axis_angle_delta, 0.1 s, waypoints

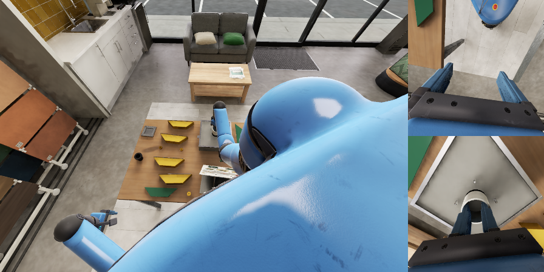R 468 -507 121, 0 1 -100, -16 99 1, 25. L 371 294 171, 0 0 -100, -75 66 0, 94. Base. Camera 83 -46 941, 41 -36 -84, -66 -75 0

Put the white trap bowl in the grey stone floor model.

right position: 0.0 0.0 -1.2; rotation: -0.88 -0.04 0.47 0.1; gripper: 2.9
left position: 0.0 0.0 -0.1
base: 0.0 0.0 0.0
